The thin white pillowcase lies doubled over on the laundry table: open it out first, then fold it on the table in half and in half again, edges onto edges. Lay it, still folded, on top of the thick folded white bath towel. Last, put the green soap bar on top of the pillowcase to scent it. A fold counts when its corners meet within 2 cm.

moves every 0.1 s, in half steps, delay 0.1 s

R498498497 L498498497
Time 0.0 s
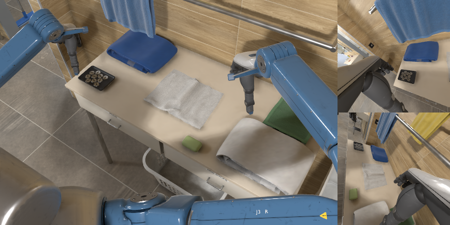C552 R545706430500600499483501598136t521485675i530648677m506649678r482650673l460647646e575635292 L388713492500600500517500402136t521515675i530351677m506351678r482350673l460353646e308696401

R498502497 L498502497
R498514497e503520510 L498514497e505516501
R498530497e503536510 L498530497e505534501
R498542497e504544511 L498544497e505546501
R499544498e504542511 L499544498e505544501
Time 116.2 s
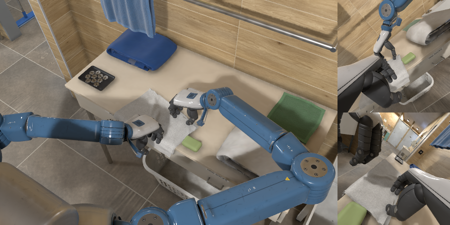C552 R492788466486599510420483557046t521533676i530600678m506599678r482600672l461603655e583715352 L460776424503600505439506421046t521467677i530400678m505400678r482400672l461397655e326720406

R502498508
hold
hold
Rt500499500
hold
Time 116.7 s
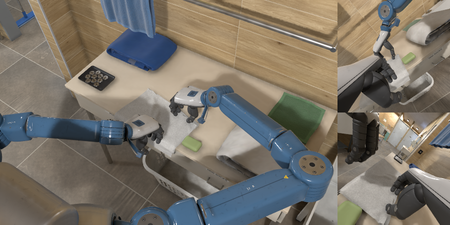C552 R493788467486599510420483557044t521534677i530600678m506599678r482600672l461603655e582715353 L460776424503600505439506421046t521467677i530400678m505400678r482400672l461397655e326720406

hold
R501496506
R505496513
R506498518
R506498518
R505496516
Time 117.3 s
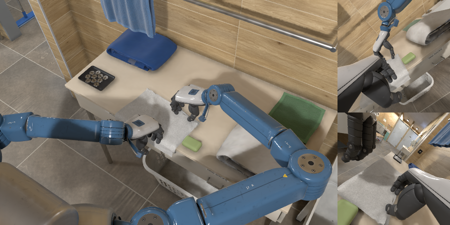C552 R494788471486599510420483557045t522533677i530600678m506599678r482600672l461603655e581715356 L460776424503600505439506421046t521467677i530400678m505400678r482400672l461397655e326720406

R506496515
R506498515
R506498515
R503496510
Rt499499499
